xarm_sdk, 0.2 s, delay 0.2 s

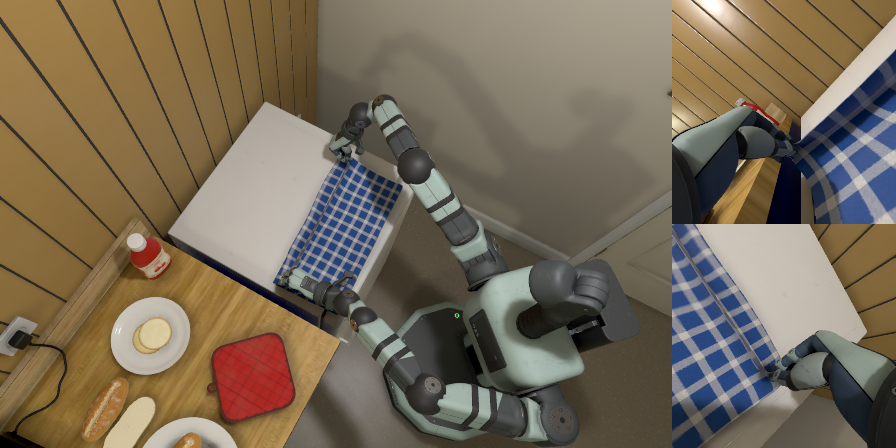R 301 -644 54, -27 26 -93, 83 -42 -36, 0, tips 11 32 105, 17 39 104, 2 38 105, -11 38 102. L 561 -326 59, 44 -42 -80, -59 54 -61, 0, tips 10 -36 105, 15 -44 106, 4 -40 107, -10 -38 102. Camera 609 90 1417, -15 -36 -92, -96 28 5
right.set_servo_cartesian([301.1, -643.7, 53.7, -158.5, -6.0, 60.6])
right.set_gripper_position(0)
right.move_thumb(11.3, 32.3, 105.0)
right.move_index(17.1, 38.9, 104.3)
right.move_middle(2.3, 37.7, 105.2)
right.move_ring(-10.6, 38.3, 102.1)
left.set_servo_cartesian([561.2, -325.9, 59.2, -142.7, -0.6, -133.1])
left.set_gripper_position(0)
left.move_thumb(10.3, -35.8, 105.3)
left.move_index(14.6, -43.7, 105.7)
left.move_middle(3.8, -40.5, 106.5)
left.move_ring(-10.4, -38.2, 102.5)

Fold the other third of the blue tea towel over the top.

right.set_servo_cartesian([309.8, -652.4, 40.7, -150.9, -4.8, 58.9])
right.set_gripper_position(6)
right.move_thumb(15.0, 53.8, 96.0)
right.move_index(16.0, 28.2, 99.4)
right.move_middle(3.8, 32.3, 102.3)
right.move_ring(-10.6, 38.2, 102.1)
left.set_servo_cartesian([567.4, -332.6, 44.5, -142.3, -0.6, -133.1])
left.move_thumb(15.1, -59.3, 96.1)
left.move_index(16.5, -29.7, 100.0)
left.move_middle(4.2, -32.1, 101.7)
